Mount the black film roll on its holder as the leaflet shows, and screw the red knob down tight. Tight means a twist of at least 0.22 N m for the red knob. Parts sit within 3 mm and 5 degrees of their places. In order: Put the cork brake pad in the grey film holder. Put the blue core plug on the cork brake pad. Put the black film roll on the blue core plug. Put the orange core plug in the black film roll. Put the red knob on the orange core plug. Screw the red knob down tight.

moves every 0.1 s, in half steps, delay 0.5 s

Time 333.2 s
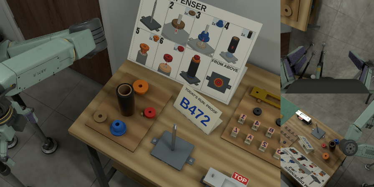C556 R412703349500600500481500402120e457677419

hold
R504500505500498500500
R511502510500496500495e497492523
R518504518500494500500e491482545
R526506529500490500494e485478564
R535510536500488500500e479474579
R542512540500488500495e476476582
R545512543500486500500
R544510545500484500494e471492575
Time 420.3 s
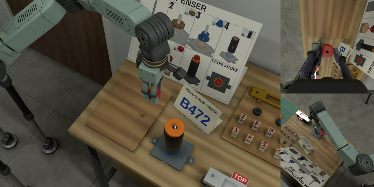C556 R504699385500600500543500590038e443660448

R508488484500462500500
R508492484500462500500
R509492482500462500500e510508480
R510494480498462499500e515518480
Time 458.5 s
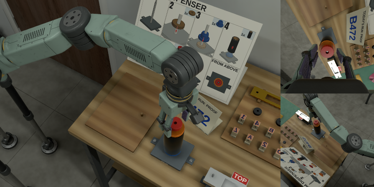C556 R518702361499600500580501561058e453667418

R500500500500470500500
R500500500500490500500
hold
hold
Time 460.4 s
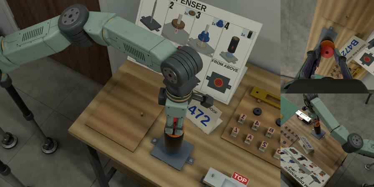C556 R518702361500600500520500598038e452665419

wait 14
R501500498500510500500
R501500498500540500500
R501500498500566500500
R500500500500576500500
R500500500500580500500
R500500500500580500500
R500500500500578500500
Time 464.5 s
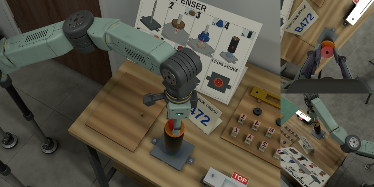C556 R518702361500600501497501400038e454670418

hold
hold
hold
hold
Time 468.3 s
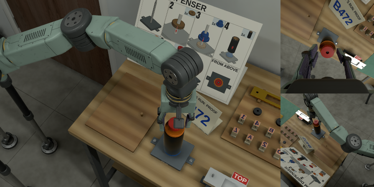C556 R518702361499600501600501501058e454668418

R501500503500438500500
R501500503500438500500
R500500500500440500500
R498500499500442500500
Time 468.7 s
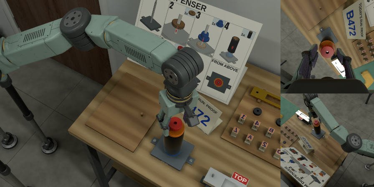C556 R518702361499600500589501545058e453667418

R500500500500440500500
R500500500500446500500
R500500500500470500500
hold
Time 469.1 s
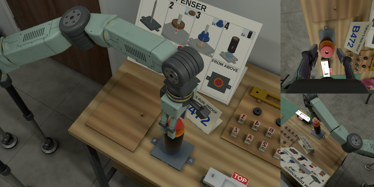C556 R518702361499600500559501581058e453667418

hold
R498500499
hold
hold
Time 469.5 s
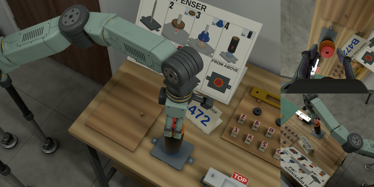C556 R518702361499600499521501598058e453666418

hold
R500500500500500500460
R500500500500500500460
R500500500500500500460
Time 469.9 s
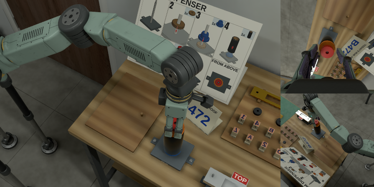C556 R518702361499600499521501598058e453666418

R500500500500500500460
R500500500500500500460
R501500498500500500490
R501500498500500500490
R501500498500500500490
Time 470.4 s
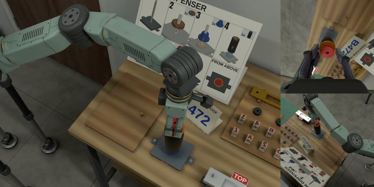C556 R518702361499600499521501598048e453666419

hold
R500500500
hold
hold
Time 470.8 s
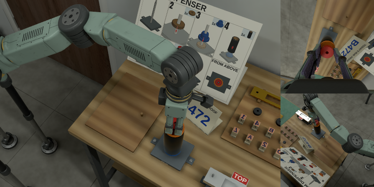C556 R518702361499600499521501598038e453666418

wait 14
R500500500500510500500
R500500500500540500500
R500500500500568500500
R500500500498578499500
R500500500498578499500
R500500500500578500500
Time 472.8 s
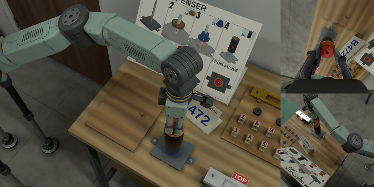C556 R518702361499600500522501598038e453666418

R500500500500578500500
R500500500500578500500
R501500498500578500500
R501500498500580500500
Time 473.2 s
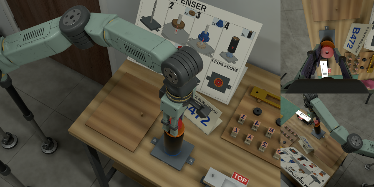C556 R518702361499600500566501576038e453667418

R501500498500578500500
R500500500500578500500
R500500500500578500500
R500500500500576500500
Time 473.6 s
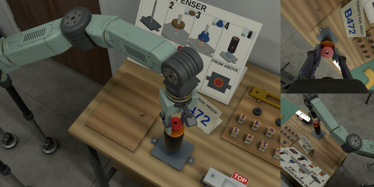C556 R518702361499600500597501526038e453668418

R500500500500580500500
R500500500500580500500
R500500500500578500500
R500500500500578500500
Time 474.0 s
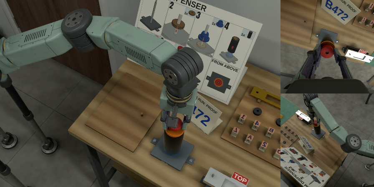C556 R518702361500600501594501467038e454669418

R498500499500580500500
R498500499500578500500
R500500500500578500500
R500500500500568500500
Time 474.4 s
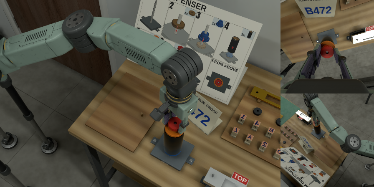C556 R518702361500600501559501420038e454670418

R500500500500538500500
R500500500500512500500
hold
hold
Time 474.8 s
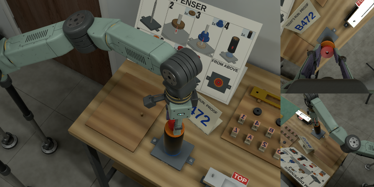C556 R518702361500600501503501400038e454670418

R500500500500500500520
hold
hold
hold
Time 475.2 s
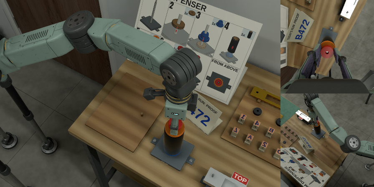C556 R518702361501600501479501402038e455671418

hold
hold
hold
hold
hold
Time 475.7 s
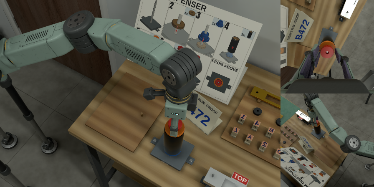C556 R518702361501600501479501402052e455671418

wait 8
R500500500500492500500
R500500500500470500500
R500500500500448500500
R500500500500440500500
R499500502500440500500
R499500502500438500500
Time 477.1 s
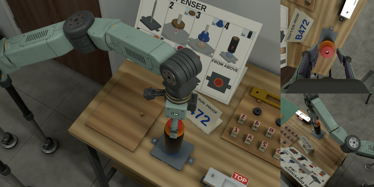C556 R518702361501600501480501402058e455671418

R500500500500438500500
R500500500500438500500
R498500499500440500500
R500500500500440500500
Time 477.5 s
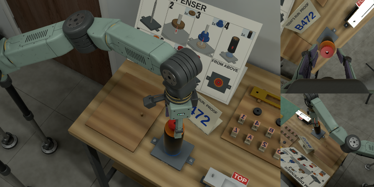C556 R518702361500600501517501402058e454670418

R500500500500440500500
R500500500500438500500
R500500500500438500500
R500500500500440500500
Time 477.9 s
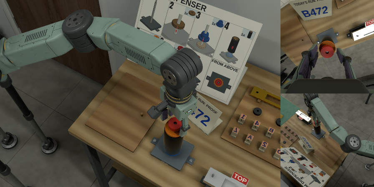C556 R518702361500600501560501420058e454670418

R500500500500440500500
R500500500500440500500
R500500500500440500500
R500500500500440500500
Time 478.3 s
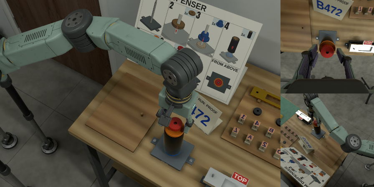C556 R518702361499600501590501456058e454669418

R499500502500440500500
R501500503500440500500
R500500500500440500500
R500500500500440500500
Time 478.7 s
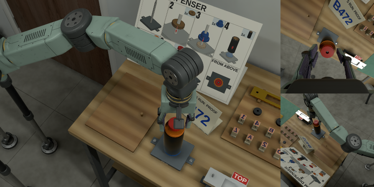C556 R518702361499600501600501500058e454668417

R500500500500438500500
R500500500500438500500
R500500500500440500500
R500500500500440500500
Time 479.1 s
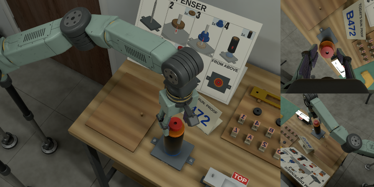C556 R518702361499600500587501550058e453667418

R500500500500438500500
R502500501500448500500
R500500500500470500500
hold
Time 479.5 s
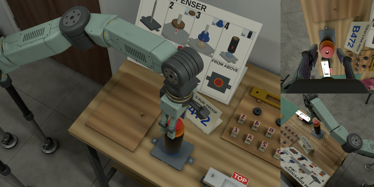C556 R518702361499600500559501581058e453667418

R500500500
hold
hold
hold
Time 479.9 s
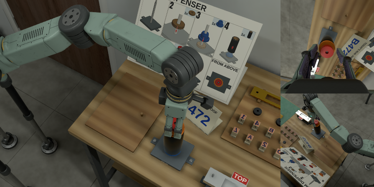C556 R518702361499600499522501598058e453666418

hold
R500500500500500500460
R500500500500500500460
R500500500500500500460
R500500500500500500460
R500500500500500500460
R500500500500500500490
R500500500500500500490
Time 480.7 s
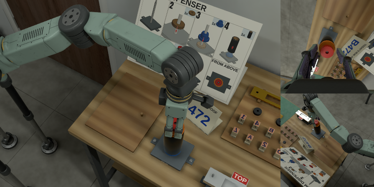C556 R518702361499600499521501598058e453666418

R500500500500500500490
hold
hold
hold
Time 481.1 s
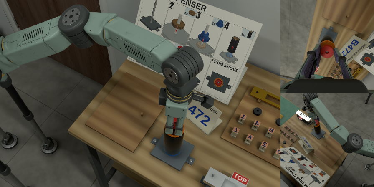C556 R518702361499600499521501598038e453666418

hold
hold
hold
hold
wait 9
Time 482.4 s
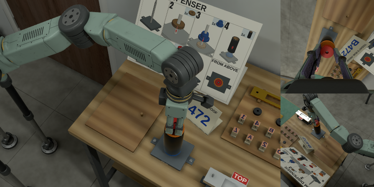C556 R518702361499600499521501598038e453666418

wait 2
R501500498500510500500
R501500498500540500500
R501500498500566500500
R500500500500576500500
R500500500500580500500
R498500499500580500500
R498500499500580500500
R498500499500578500500
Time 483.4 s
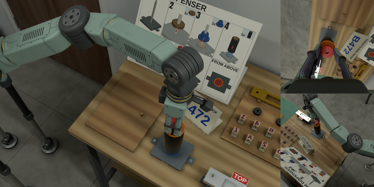C556 R518702361499600499540501592038e453666418

R500500500500578500500
R500500500500578500500
R500500500498578499500
R500500500498578499500
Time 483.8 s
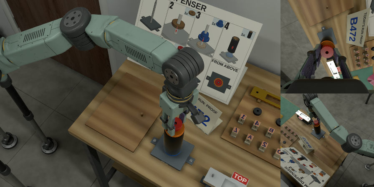C556 R518702361499600500585501553038e453667418

R500500500500578500500
R500500500500578500500
R500500500500578500500
R500500500500580500500
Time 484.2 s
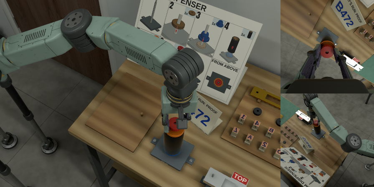C556 R518702361499600501600501496038e454668417

R500500500500578500500
R500500500500578500500
R500500500500578500500
R500500500500578500500
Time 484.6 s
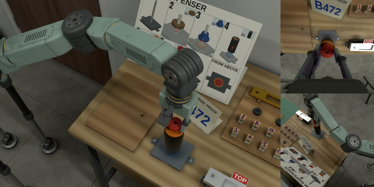C556 R518702361499600501580501441038e454669417

R500500500500580500500
R500500500500568500500
R500500500500538500500
hold
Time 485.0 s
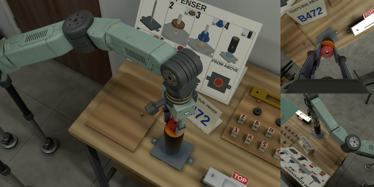C556 R518703361500600501533501406038e454670418

hold
R500500500500500500520
hold
hold
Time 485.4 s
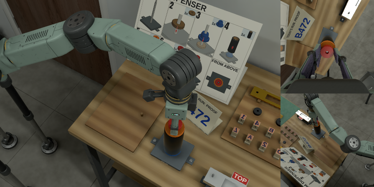C556 R518703361500600501480501402038e455671418

hold
hold
hold
hold
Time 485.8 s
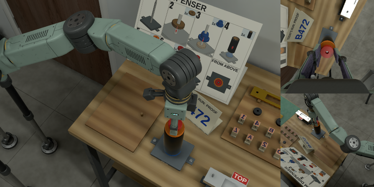C556 R518703361500600501479501402041e455671418

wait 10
R500500500500492500500
R500500500500470500500
R500500500500448500500
R500500500500438500500
R500500500500438500500
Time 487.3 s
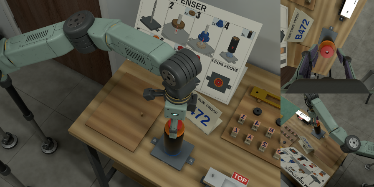C556 R518703361500600501479501402058e455671418

R500500500500440500500
R502500501500442500500
R501500503500440500500
R499500502500438500500
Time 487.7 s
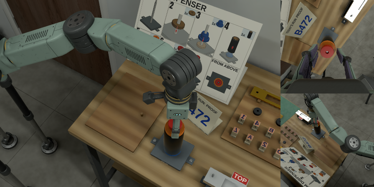C556 R518703361500600501500501400058e455671418

R500500500500440500500
R500500500500440500500
R500500500500440500500
R500500500500440500500
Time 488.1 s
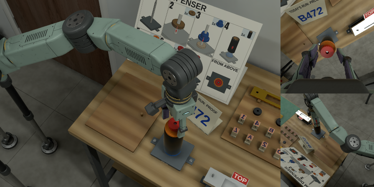C556 R518703361500600501545501411058e454670418

R500500500500440500500
R500500500500440500500
R500500500500440500500
R500500500500438500500
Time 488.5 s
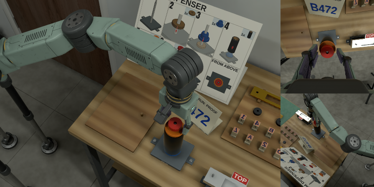C556 R518703361499600501581501441058e454669418

R500500500500438500500
R500500500500438500500
R500500500500440500500
R500500500500438500500
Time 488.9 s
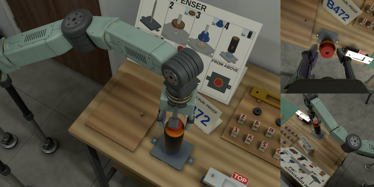C556 R518703361499600501598501482058e454669418

R500500500500438500500
R500500500500440500500
R500500500500440500500
R498500499500440500500
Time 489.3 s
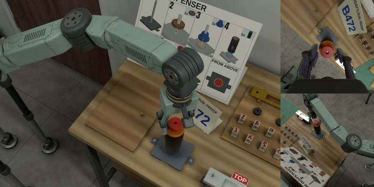C556 R518703361499600500596501529058e454668418

R498500499500440500500
R500500500500440500500
R502500501500446500500
R500500500500470500500
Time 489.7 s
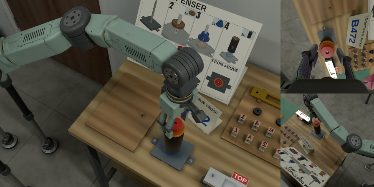C556 R518703361499600499572501569058e453667418

hold
R500500500
hold
hold
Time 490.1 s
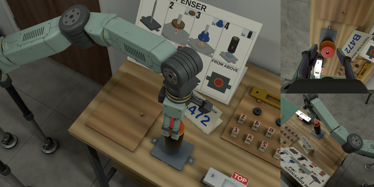C556 R518703361499600499534501594058e453666419

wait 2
R500500500500500500460
R500500500500500500460
R500500500500500500460
R500500500500500500460
R500500500500500500460
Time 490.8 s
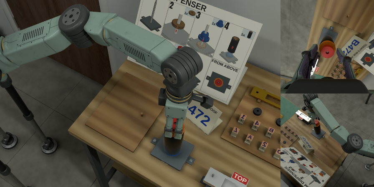C556 R518703361499600499521501598058e453666419

R500500500500502500490
R500500500500500500490
R500500500500500500490
hold
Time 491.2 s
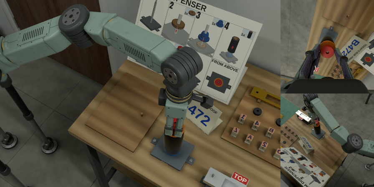C556 R518703361499600499521501598040e453666419

hold
hold
hold
hold
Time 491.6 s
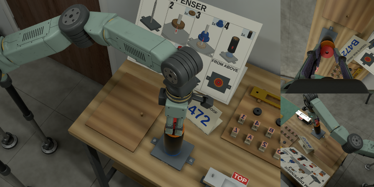C556 R518703361499600499521501598038e453666419

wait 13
R500500500500510500500
R501500498500540500500
R501500498500566500500
R501500498500578500500
R500500500500578500500
R500500500500578500500
R500500500500578500500
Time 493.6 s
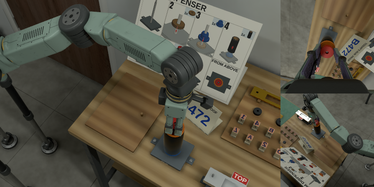C556 R518703361499600499528501596038e453666419

R500500500500578500500
R500500500500580500500
R500500500500580500500
R500500500500578500500
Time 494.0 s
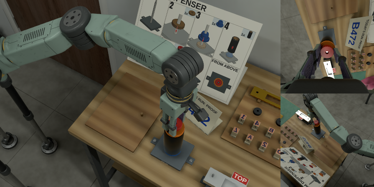C556 R518703361499600500576501565038e453667418

R500500500500578500500
R500500500500578500500
R500500500500578500500
R497500501500580500500
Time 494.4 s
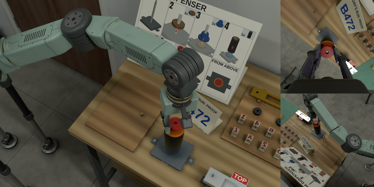C556 R518703361499600500599501511038e454668418

R499500502500580500500
R500500500500578500500
R500500500500578500500
R500500500500578500500
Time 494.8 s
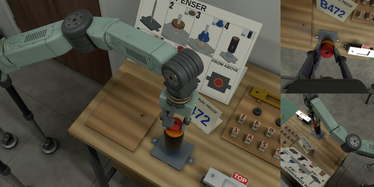C556 R518703361499600501588501453038e454669417

R500500500500578500500
R500500500500578500500
R500500500500568500500
R500500500500538500500
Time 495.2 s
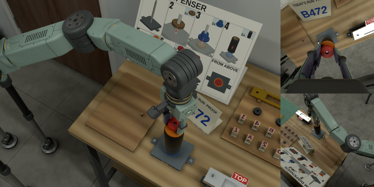C556 R518703361500600501546501411038e454670418

hold
hold
R500500500500500500520
hold
